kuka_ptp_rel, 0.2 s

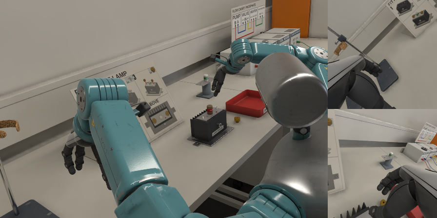R joints 147 56 -101 110 76 -96 111, 583 -305 159, 32 21 -92, 57 -82 1, 37, tips 16 21 124, 24 73 125, 7 73 125. L joints 38 120 18 106 117 -82 23, 429 398 232, 0 0 -100, -100 0 0, 96, tips 15 12 123, 21 -106 124, 4 -106 125. Torso joints 138. Base. Camera -86 704 603, 64 -67 -39, -75 -65 -10

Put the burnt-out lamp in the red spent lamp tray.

R: PTP_REL {A1 0.40, A2 -4.90, A3 -1.20, A4 1.81, A5 0.37, A6 -4.26, A7 13.66}
R: GRIP(37.7)
L: PTP_REL {A1 -0.08, A2 -0.18, A3 -0.19, A4 0.23, A5 -0.21, A6 0.17, A7 0.10}
SET_torso({t1 1.6})
